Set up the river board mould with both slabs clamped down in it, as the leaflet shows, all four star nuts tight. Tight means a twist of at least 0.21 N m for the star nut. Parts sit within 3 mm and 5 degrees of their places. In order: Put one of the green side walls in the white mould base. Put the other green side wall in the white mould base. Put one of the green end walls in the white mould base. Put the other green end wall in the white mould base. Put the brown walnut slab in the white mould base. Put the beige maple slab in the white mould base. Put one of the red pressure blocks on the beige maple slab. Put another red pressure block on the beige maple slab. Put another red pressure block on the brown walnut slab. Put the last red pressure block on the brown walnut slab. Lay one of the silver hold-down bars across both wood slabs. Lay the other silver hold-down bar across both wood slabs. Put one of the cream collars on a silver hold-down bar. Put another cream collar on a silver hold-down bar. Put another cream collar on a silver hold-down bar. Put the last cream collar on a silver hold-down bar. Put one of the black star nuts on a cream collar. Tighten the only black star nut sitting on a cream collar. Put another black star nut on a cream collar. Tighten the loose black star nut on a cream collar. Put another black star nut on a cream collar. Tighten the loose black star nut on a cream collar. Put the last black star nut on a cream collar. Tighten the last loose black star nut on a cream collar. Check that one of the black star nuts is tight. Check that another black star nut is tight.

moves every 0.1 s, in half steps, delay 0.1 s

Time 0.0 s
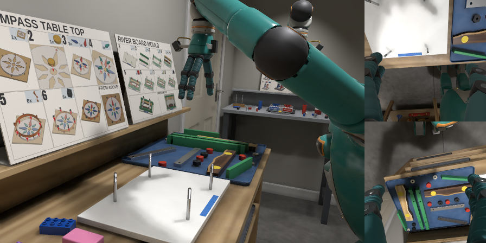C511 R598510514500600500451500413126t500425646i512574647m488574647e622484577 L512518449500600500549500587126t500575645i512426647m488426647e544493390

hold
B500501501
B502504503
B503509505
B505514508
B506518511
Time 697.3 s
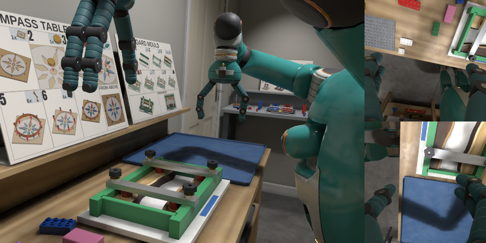C511 R530532456500600500401500514099t500441646i512557647m488557647e553493525 L476505352500600500521500598126t500575645i512426647m488426647e526481307

R509470513500468500500t500496500i500502499m500502500e517476507
R506474512500472500500t500490500i500510500m500510500
R506480512502480499500t500496500i500502499m500502500
R505486509502486499500t500491500i500510500m500510500
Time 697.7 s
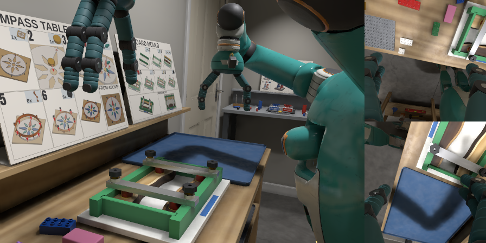C511 R532526459500600500400500491115t500433646i512565647m488565647e557488527 L477505352500600500521500598126t500575645i512426647m488426647e526481307

R500494504500492500500t500493500i500508500m500508500
R499498503
hold
R500500500500500500500
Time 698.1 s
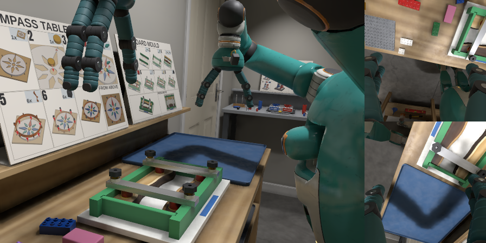C511 R532525460500600500401500486126t500425646i512574647m488574647e558487527 L477505352500600500521500598126t500575645i512426647m488426647e526481307

hold
hold
hold
hold
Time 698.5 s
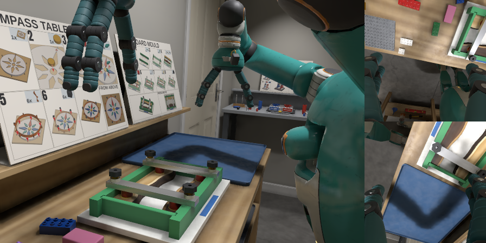C511 R532525460500600500401500486126t500425646i512574647m488574647e558488527 L477505352500600500521500598126t500575645i512426647m488426647e526481307

hold
hold
hold
hold
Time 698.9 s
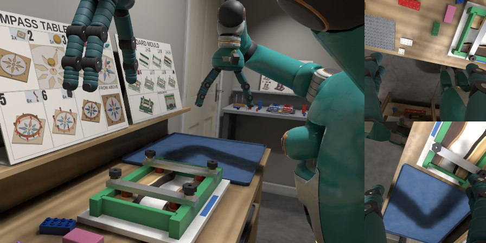C511 R532525460500600500401500486126t500425646i512574647m488574647e558488527 L477505352500600500521500598126t500575645i512426647m488426647e526481307

done
